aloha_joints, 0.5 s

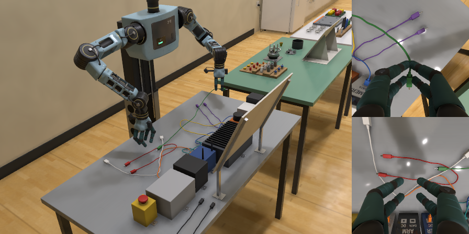R joints 29 92 -72 114 71 -50 -61, 300 -421 120, 0 0 -100, 0 100 0, 25, tips 19 -20 131, 19 21 131, -19 20 131, -19 -21 131. L joints -6 50 -25 128 40 -93 -17, 312 243 140, 0 0 -100, -50 87 0, 0, tips 19 3 130, 19 -7 131, -19 -13 131, -19 9 130. Torso joints 864. Base. Camera 1326 -1433 1051, -55 68 -49, 79 61 -6
[-0.107, 0.875, -0.436, 2.226, 0.705, -1.627, -0.295, 0.00, 0.019, 0.003, 0.130, 0.019, -0.007, 0.131, -0.019, -0.013, 0.131, -0.019, 0.009, 0.130, 0.505, 1.606, -1.256, 1.996, 1.237, -0.880, -1.056, 0.22, 0.019, -0.020, 0.131, 0.019, 0.021, 0.131, -0.019, 0.020, 0.131, -0.019, -0.021, 0.131, 0.864, 0.000, 0.000, 0.000]

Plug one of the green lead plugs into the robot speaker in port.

[0.283, 0.673, -0.689, 1.668, 0.692, -1.477, -0.938, 0.00, 0.019, -0.027, 0.109, 0.019, 0.035, 0.094, -0.019, 0.029, 0.098, -0.019, -0.032, 0.097, 0.504, 1.609, -1.257, 1.999, 1.236, -0.878, -1.055, 0.22, 0.019, -0.020, 0.131, 0.019, 0.020, 0.131, -0.019, 0.020, 0.131, -0.019, -0.021, 0.131, 0.864, 0.000, 0.000, 0.000]
